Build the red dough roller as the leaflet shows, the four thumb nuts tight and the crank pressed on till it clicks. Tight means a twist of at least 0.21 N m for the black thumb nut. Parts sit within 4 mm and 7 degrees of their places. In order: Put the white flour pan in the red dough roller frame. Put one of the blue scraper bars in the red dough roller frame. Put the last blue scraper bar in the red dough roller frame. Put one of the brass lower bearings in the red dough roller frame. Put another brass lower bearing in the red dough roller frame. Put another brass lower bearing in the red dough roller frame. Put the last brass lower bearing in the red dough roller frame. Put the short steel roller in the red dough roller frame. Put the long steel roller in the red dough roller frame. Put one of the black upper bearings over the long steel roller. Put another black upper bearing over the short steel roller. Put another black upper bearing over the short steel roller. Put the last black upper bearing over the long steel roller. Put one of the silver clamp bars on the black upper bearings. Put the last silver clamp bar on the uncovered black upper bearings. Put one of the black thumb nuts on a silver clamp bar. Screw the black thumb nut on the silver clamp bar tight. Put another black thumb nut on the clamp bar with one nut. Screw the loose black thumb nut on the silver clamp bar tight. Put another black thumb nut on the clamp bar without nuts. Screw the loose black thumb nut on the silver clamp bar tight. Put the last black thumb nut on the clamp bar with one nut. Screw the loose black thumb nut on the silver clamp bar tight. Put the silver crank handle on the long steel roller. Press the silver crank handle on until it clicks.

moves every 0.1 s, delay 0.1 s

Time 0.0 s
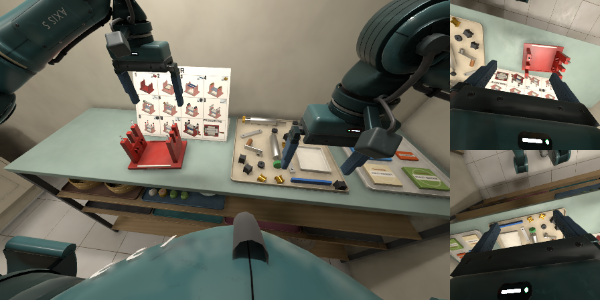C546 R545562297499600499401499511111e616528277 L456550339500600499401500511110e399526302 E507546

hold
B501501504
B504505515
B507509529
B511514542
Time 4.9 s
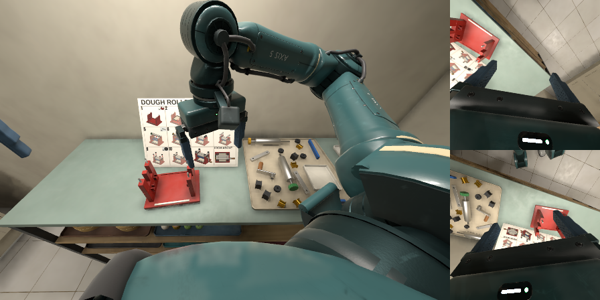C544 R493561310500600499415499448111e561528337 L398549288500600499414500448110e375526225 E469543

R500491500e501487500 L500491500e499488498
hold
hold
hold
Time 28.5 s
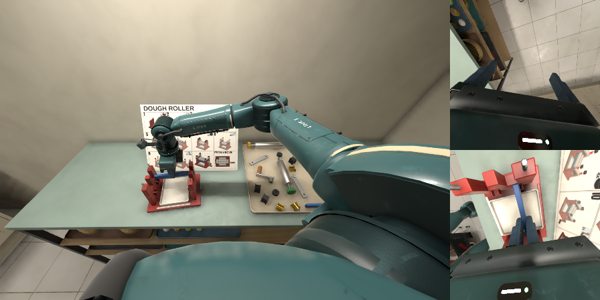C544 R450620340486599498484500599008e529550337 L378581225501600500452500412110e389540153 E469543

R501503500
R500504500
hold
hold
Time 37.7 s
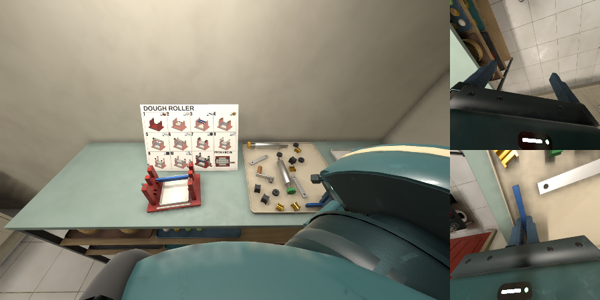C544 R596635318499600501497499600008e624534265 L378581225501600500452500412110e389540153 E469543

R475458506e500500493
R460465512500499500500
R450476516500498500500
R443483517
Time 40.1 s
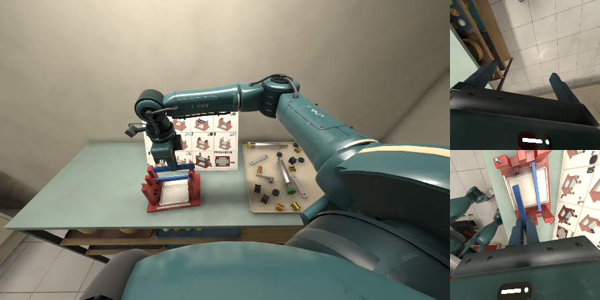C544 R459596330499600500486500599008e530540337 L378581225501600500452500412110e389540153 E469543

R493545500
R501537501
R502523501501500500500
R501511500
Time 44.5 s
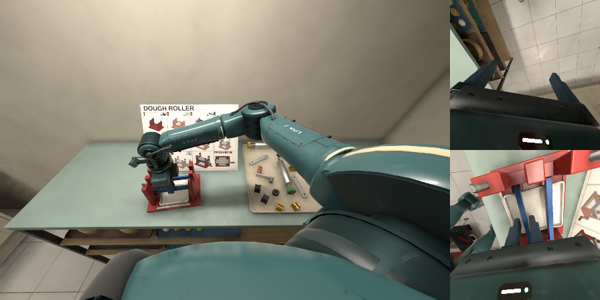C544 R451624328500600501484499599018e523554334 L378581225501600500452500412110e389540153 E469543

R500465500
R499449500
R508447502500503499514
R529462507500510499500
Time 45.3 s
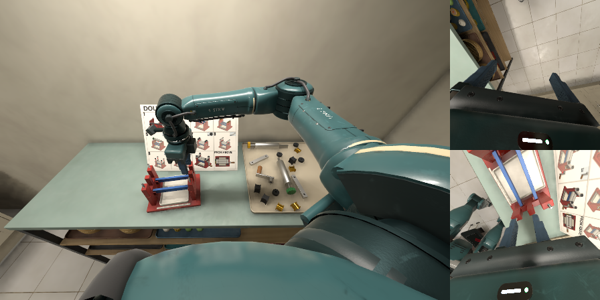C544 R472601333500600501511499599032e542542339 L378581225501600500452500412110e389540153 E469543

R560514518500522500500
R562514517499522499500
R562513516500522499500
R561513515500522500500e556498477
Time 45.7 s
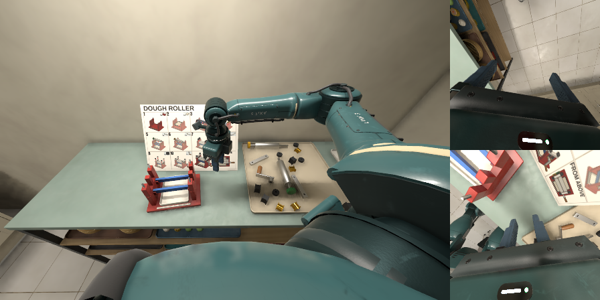C544 R499606340500600501543499590032e569544336 L378581225501600500452500412110e389540153 E469543

R560513516500522500500e551497474
R559513518500522499500e544497473
R559513518500522499500
R560512518500522500500
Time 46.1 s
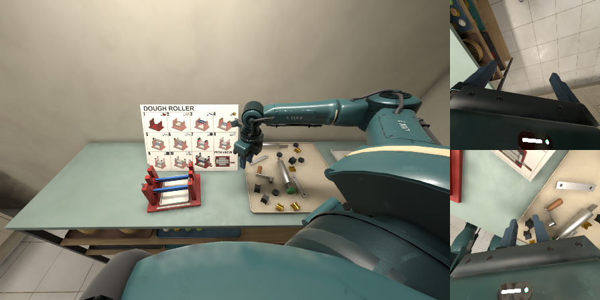C544 R526612347500600501570499571032e592544325 L378582225501600500452500412110e389540153 E469543

R562511517500522500500
R563511517500522500500
R561512517500522500500
R559513517500521499500
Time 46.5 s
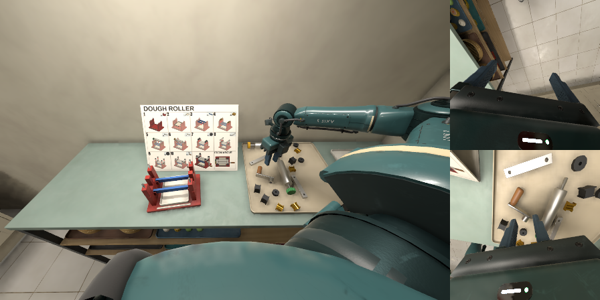C544 R553618354500600501590500543032e607542311 L378582225501600500452500412110e389540153 E469543

R556514516500520499500
R552517514501519500500
R542518511501515500500
R526518507500509500500
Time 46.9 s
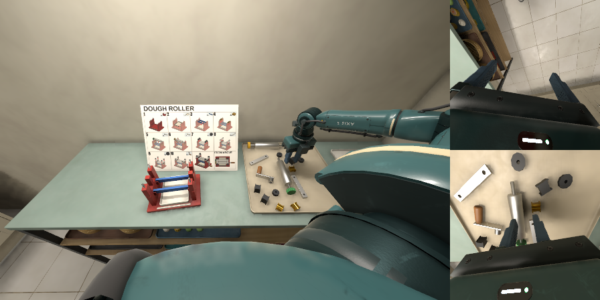C544 R574623359500600501598500518032e612540303 L378582225501600500452500412110e389540153 E469543

R511515503500504499500
R503508501
hold
hold
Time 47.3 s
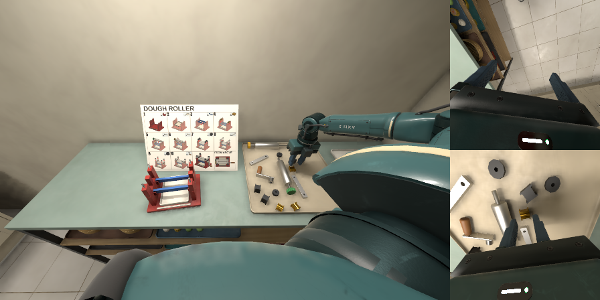C544 R581630361501600501600499509032e612540303 L378582225501600500452500412110e389540153 E469543

R499507500500501501503
R499515500
R499519499
R500518500
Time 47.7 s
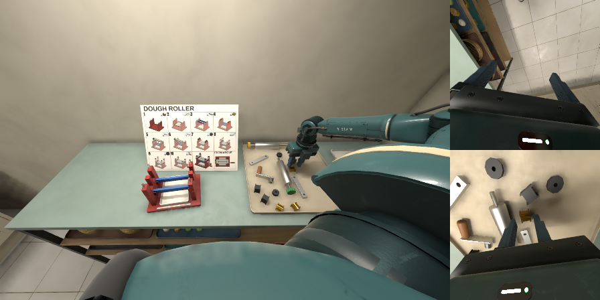C544 R581633361500600501600500509035e611541304 L378582225501600500452500412110e389540153 E469543

R500515500
R500512500
R500507500
hold
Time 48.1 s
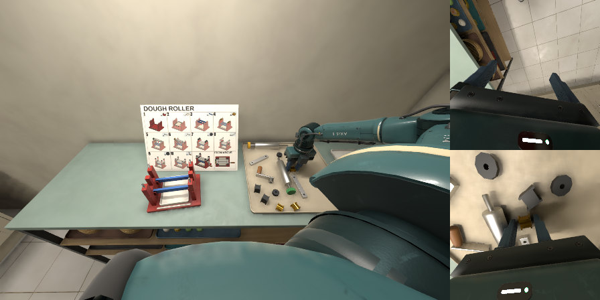C544 R581640361500600501600500508035e610543307 L378582225501600500452500412110e389540153 E469543

R500500500
R500500500501500500465
hold
hold
hold
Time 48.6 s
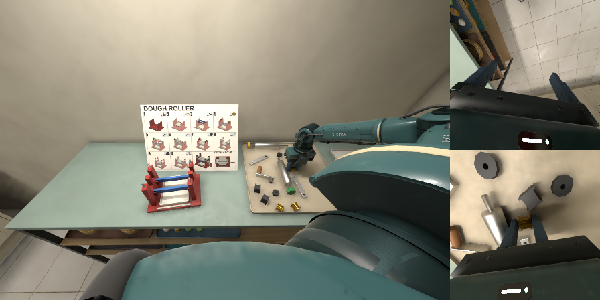C544 R581640361500600502600500508025e610543307 L378582225501600500452500412110e389540153 E469543

hold
hold
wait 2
R501485501
R499469501
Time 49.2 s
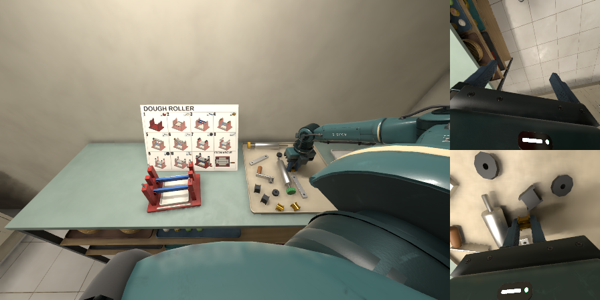C544 R581640361500600501600500509023e610543307 L378582225501600500452500412110e389540153 E469543

R491456499
R480451497
R463458493
R449468490499499500500
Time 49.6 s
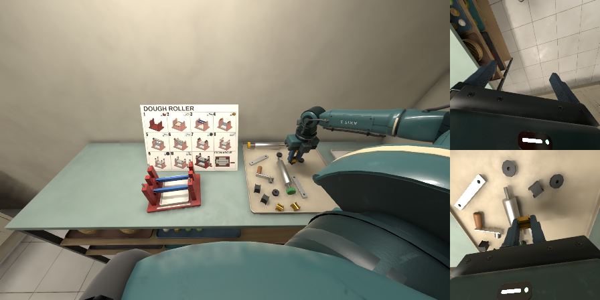C544 R575620360500600502600500508023e613540302 L378582225501600500452500412110e389540153 E469543

R440478489
R437484489
R437489490500499500500e475505531 Le499500500
R438491491e470503533
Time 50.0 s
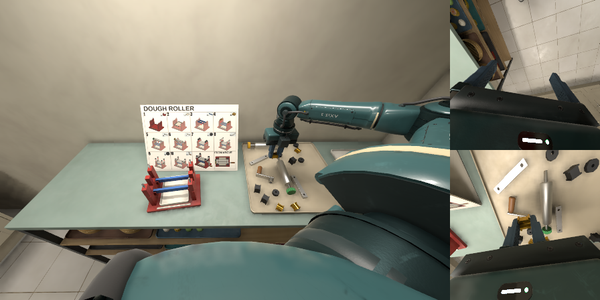C544 R552612356500600501600499509023e607542310 L378582225501600500452500412110e389540153 E469543

R438492490500499500500e465502534
R438493489
R437492488500499501500
R438492486
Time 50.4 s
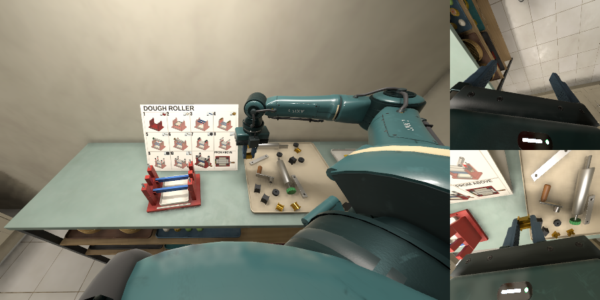C544 R521607351501600502599499511023e592543324 L378581225501600500452500412110e389540153 E469543

R438492486500499500500
R437491487500499500500
R437491488e444498517
R438492489500499501500e442496513
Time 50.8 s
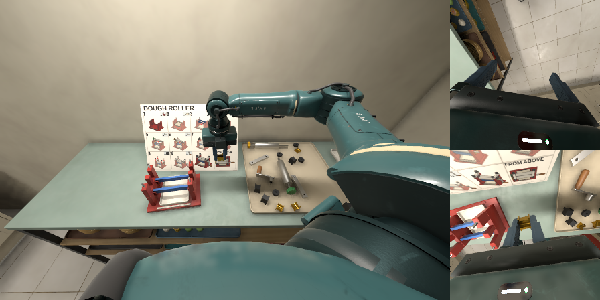C544 R497604345501600501599499512023e570544336 L378581225501600500452500412110e389540153 E469543

R439492488e441496508 Le500500500
R439492487500499500500
R438490487
R439492487
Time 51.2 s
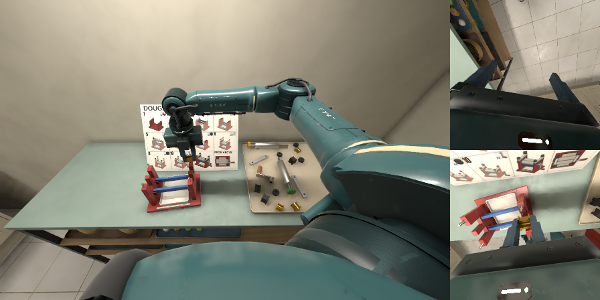C544 R467600339501600501599499513023e543542339 L378581225501600500452500412110e389540153 E469543

R437493488501499501500
R438497489
R447508490500499501500
R460518493500499501500
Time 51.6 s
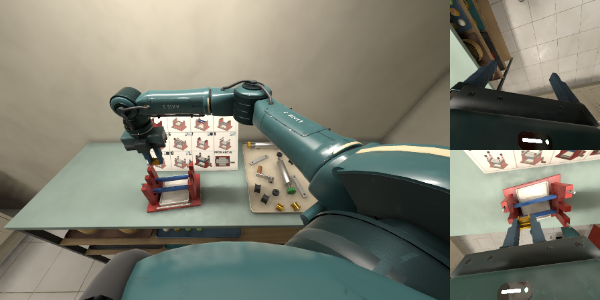C544 R440598334501600501599499514023e516541333 L378581225501600500452500412110e389540153 E469543

R478522497
R493520500
R501513502
hold
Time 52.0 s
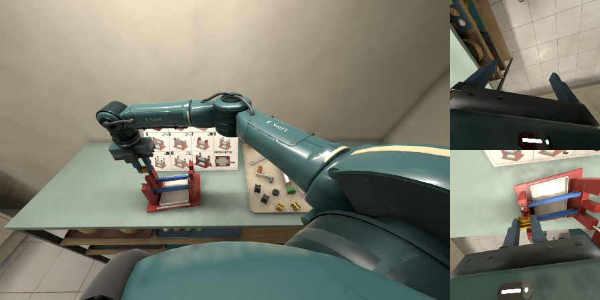C544 R431606332501600501599499515023e505546327 L378581225501600500452500412110e389540153 E469543

hold
hold
R501504501
R501508501501500499500
R501510501
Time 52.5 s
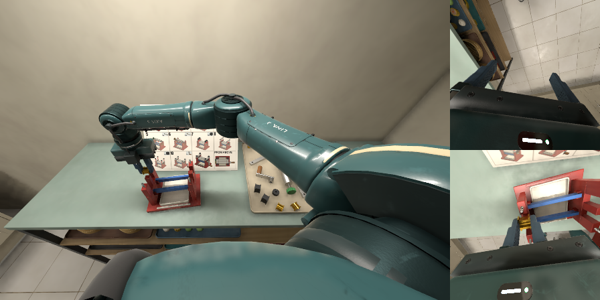C544 R432608333500600502599499515023e505546327 L378581225501600500452500412110e389540153 E469543

R500509500
R500512501
R500517501
R500519501
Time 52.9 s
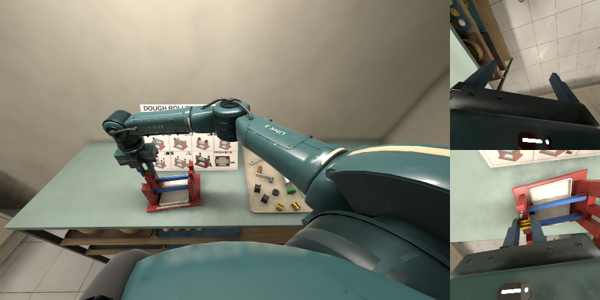C544 R432613333501600502599499515023e504549326 L378581225501600500452500412110e389540153 E469543

R501518501
R501515501
R501511501
R501505500
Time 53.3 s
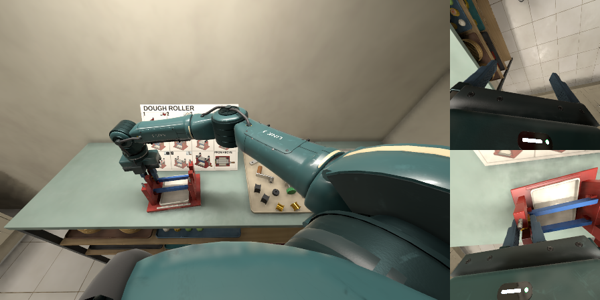C544 R432620333501600502599499515023e504553325 L378581225501600500452500412110e389540153 E469543

R501502500
hold
hold
R500500500500500500500
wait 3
R500500500500500500515
R500500500500500500509
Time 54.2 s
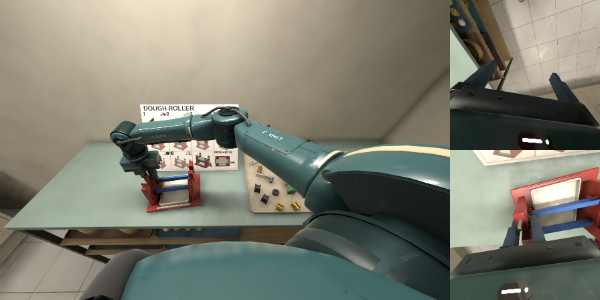C544 R432621333500600502599499515024e504553325 L378581225501600500452500412110e389540153 E469543

hold
hold
R500495500
R500484501
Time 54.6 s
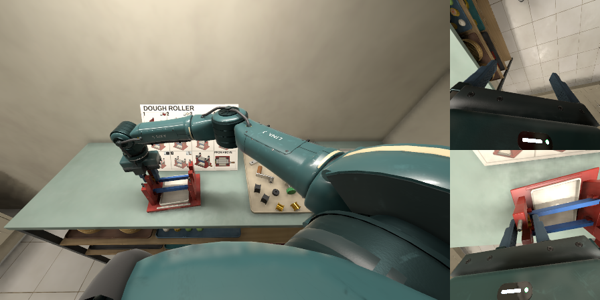C544 R432621333501600502599499515032e504553325 L378581225501600500452500412110e389540153 E469543

R501469501
R502453501
R507446502500501500500
R522452508500504499500
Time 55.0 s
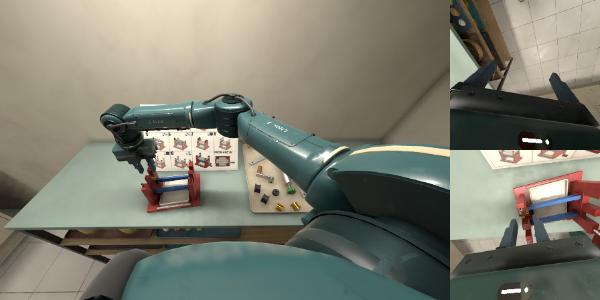C544 R432608333500600502599499515032e505546327 L378581225501600500452500412110e389540153 E469543

R538466513499508499500
R549484518499511500500
R555498520500511500500
R557506521500512500500
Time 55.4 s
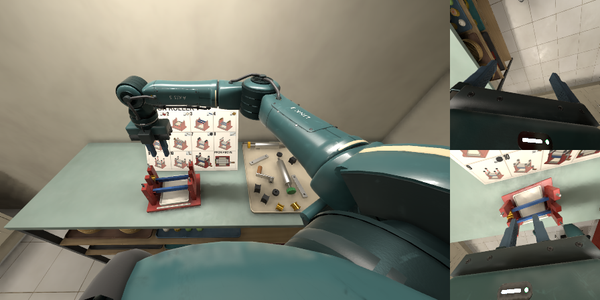C544 R446592338501600502600499505032e520539335 L378581225501600500452500412110e389540153 E469543

R556510521499512499500
R556513521499512499500
R556514520499511500500
R555513519499511500500
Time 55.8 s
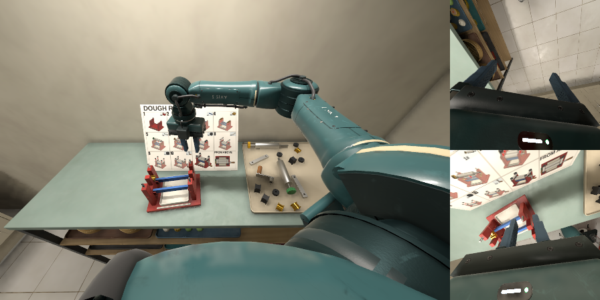C544 R474597348501600502599499484032e544541339 L378581225501600500452500412110e389540153 E469543

R554513519500512499500
R554512519500512499500
R555512520500511500500
R557511520500511500500
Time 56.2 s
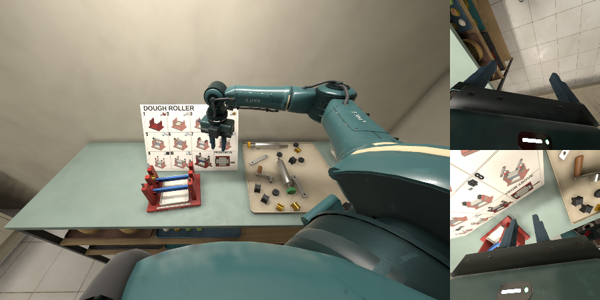C544 R495601356501600501595499469032e566543337 L378581225501600500452500412110e389540153 E469543

R558511520500512499500
R557510520500512500500e537497482
R557510521500511500500
R556510520500511500500
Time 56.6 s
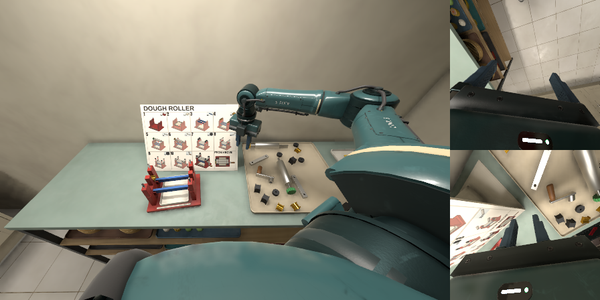C544 R523607366501600501587500451032e584544329 L378582225501600500452500412110e389540153 E469543

R555511519499512500500
R555511519500512500500
R555513519500511499500
R556514520500511499500
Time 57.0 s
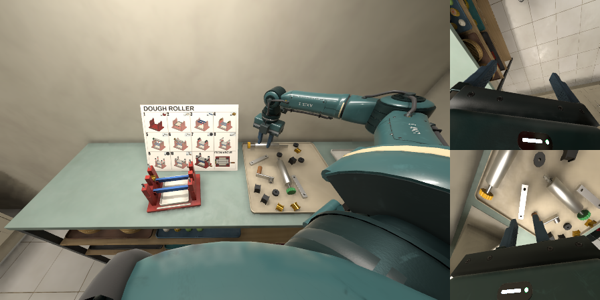C544 R547612374501600500577499437032e596544322 L378582225501600500452500412110e389540153 E469543

R556514520500512500500
R556513520500512500500
R556512520501511500500
R555512520501511500500
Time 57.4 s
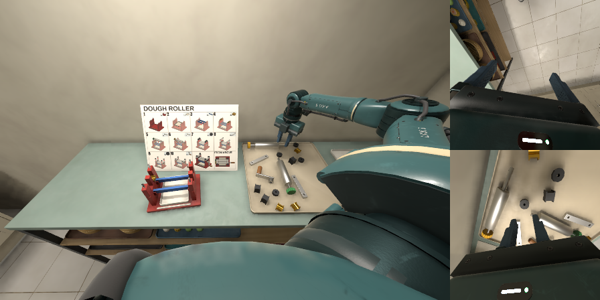C544 R571618383501600499565499424032e600545318 L378582225501600500452500412110e389540153 E469543

R553514519500511500500
R547517516500510499500
R537519513501508499500
R521519508
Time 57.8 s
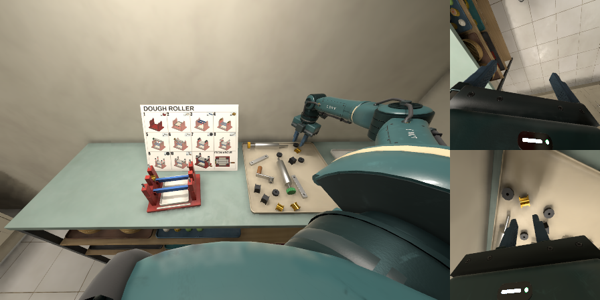C544 R593625390501600499552499415032e597547320 L378582225501600500452500412110e389540153 E469543

R508515504500501500500
hold
hold
hold
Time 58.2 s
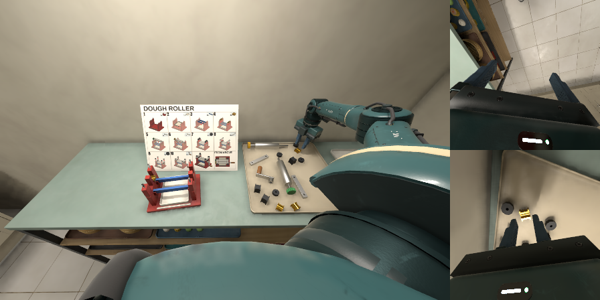C544 R597630392501600499550499413032e593551323 L378582225501600500452500412110e389540152 E469543

hold
R500508501
R500515501501501499500
R499518500
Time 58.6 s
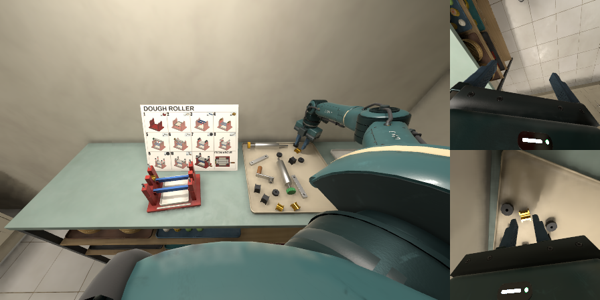C544 R597631392501600500550499413032e593552323 L378582225501600500452500412110e389540153 E469543

R500517499500500500500
R500514500
R499511500
R499506500
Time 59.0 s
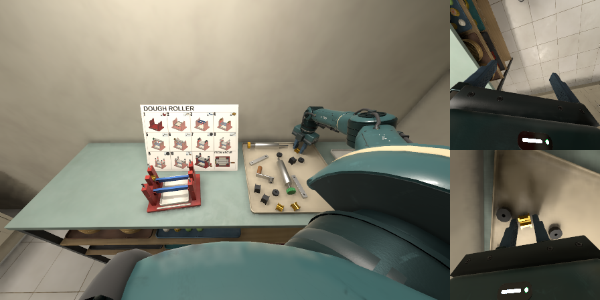C544 R597639392502600500550499413032e590555324 L378582225501600500452500412110e389540153 E469543

hold
hold
R501500500500500500469
hold
hold
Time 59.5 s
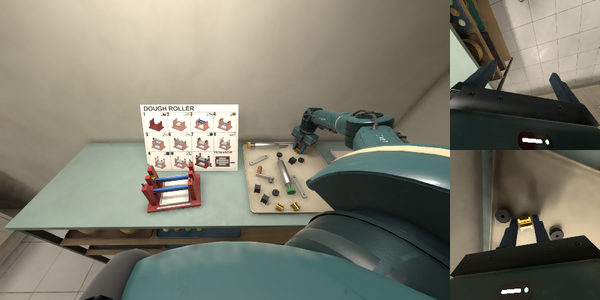C544 R597640392501600500550499413031e589556324 L378582225501600500452500412110e389540153 E469543

hold
hold
hold
R500485500e508488497
R499469499e516480494
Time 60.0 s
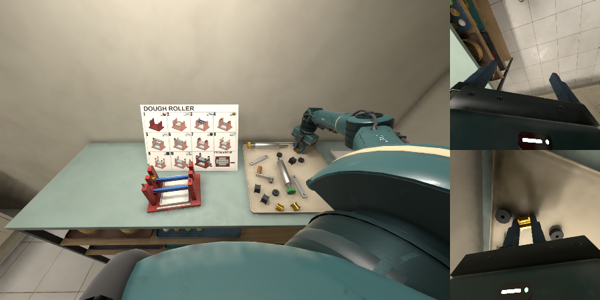C544 R597640392501600500550499413023e589556324 L378582225501600500452500412110e389540153 E469543

R492456496500498500500e521475489
R482452491500496500500
R467459484499493500500
R453470479499490500500
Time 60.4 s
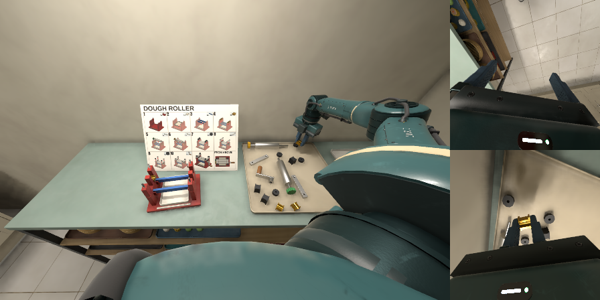C544 R593623390502600501552500415023e598546320 L378581225501600500452500412110e389540153 E469543

R445480476500489500500
R441485475500488501500
R440489476499488501500
R439491478499488501500
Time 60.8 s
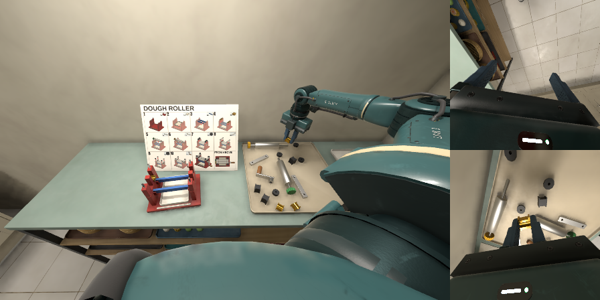C544 R571612380502600501565500424023e603542315 L378581225501600500452500412110e389540153 E469543

R439493478499487500500
R441494477499487500500
R441494476500488501500e481499517
R441494475500488501500
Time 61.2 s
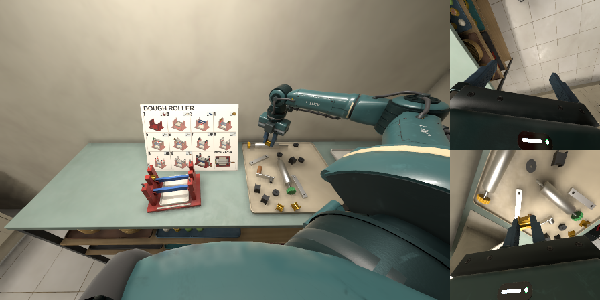C544 R545609370502600501579499438023e598543320 L378581225501600500452500412110e389540153 E469543

R441494475500488500500
R441495475499488500500
R441494476499488500500
R442493477500488500500e460500520
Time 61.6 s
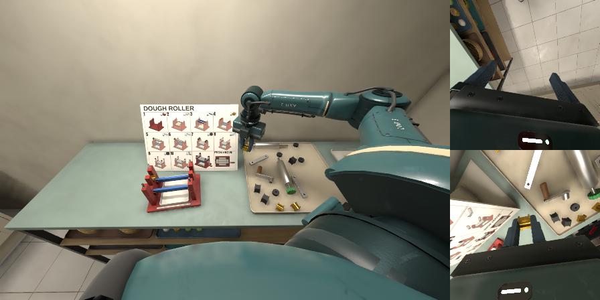C544 R519606359502600501589499454023e586544328 L378581225501600500452500412110e389540153 E469543

R442494476500487500500e457499518
R442494475500488501500e452500516
R442495476500488501500e450498513
R443495476500488500500e450500509
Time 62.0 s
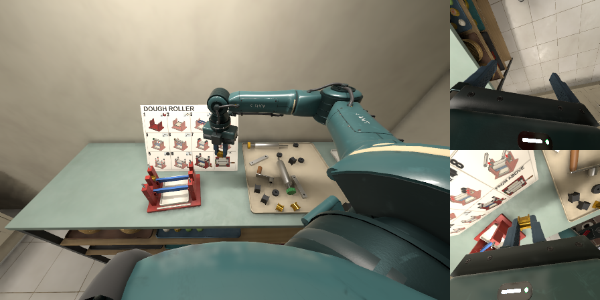C544 R494604349501600501596499471023e567544336 L378582225501600500452500412110e389540153 E469543

R443493477500488500500e447500505 Le499501500
R443493477500488501500e446499501
R442492477500488501500e444498497
R441492476500488501500e441497492
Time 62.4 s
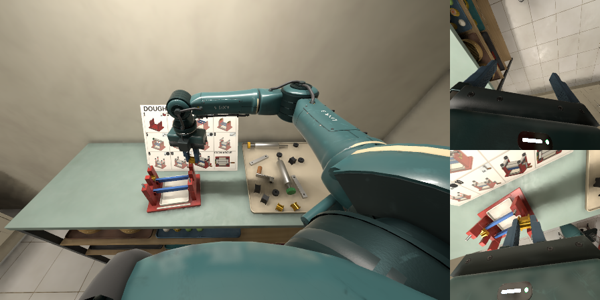C544 R469602338501600501599499489023e543544339 L378582225501600500452500412110e389540153 E469543

R441494476500487500500e442496487
R443496477500488500500 Le499498500
R451507480500490501500
R461517485500492501500
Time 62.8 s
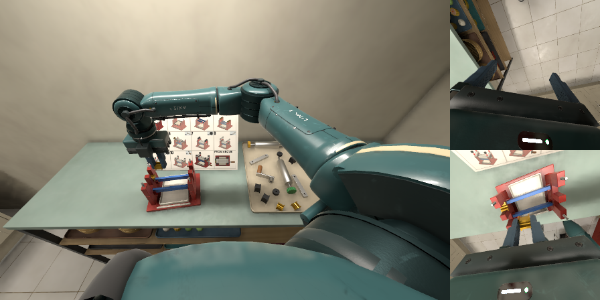C544 R444598328502600501600498508023e517541333 L378581225501600500452500412110e389540153 E469543

R479522492
R494519499501499501500
R501511502
R502503501500500500500
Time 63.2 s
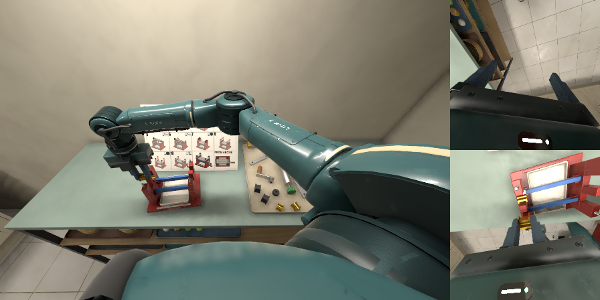C544 R433605324501600501599499515023e507545328 L378581225501600500452500412110e389540153 E469543

hold
hold
R500504500
R499507500501500500500
